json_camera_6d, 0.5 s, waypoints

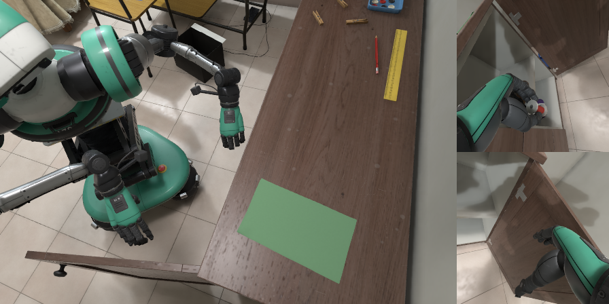R -245 191 780, 8 48 88, 42 78 -46, 96, tips 15 -12 123, 21 106 124, 4 106 125, -13 107 122, -28 104 102. L 1 -40 945, 8 47 88, -2 -88 47, 21, tips 15 -27 124, 21 -63 125, 4 -64 126, -13 -58 122, -27 -60 109. Camera 1454, -8 -48 -88
{"right": {"position": [-0.245, 0.191, 0.780], "rotation": [0.904, -0.407, 0.135, 0.420, 0.780, -0.464], "gripper": 0.096, "thumb": [0.015, -0.012, 0.123], "index": [0.021, 0.106, 0.124], "middle": [0.004, 0.106, 0.125], "ring": [-0.013, 0.107, 0.122], "little": [-0.028, 0.104, 0.102]}, "left": {"position": [0.001, -0.040, 0.945], "rotation": [-0.996, 0.055, 0.063, -0.019, -0.881, 0.473], "gripper": 0.021, "thumb": [0.015, -0.027, 0.124], "index": [0.021, -0.063, 0.125], "middle": [0.004, -0.064, 0.126], "ring": [-0.013, -0.058, 0.122], "little": [-0.027, -0.060, 0.109]}}

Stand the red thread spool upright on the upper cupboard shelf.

{"right": {"position": [-0.245, 0.191, 0.780], "rotation": [0.903, -0.407, 0.135, 0.421, 0.780, -0.464], "gripper": 0.096, "thumb": [0.015, -0.012, 0.123], "index": [0.021, 0.106, 0.124], "middle": [0.004, 0.106, 0.125], "ring": [-0.013, 0.107, 0.122], "little": [-0.028, 0.104, 0.102]}, "left": {"position": [0.006, 0.065, 1.005], "rotation": [-0.984, 0.177, 0.003, -0.153, -0.861, 0.484], "gripper": 0.007, "thumb": [0.015, -0.038, 0.121], "index": [0.020, -0.057, 0.124], "middle": [0.004, -0.060, 0.124], "ring": [-0.013, -0.058, 0.122], "little": [-0.027, -0.060, 0.109]}}
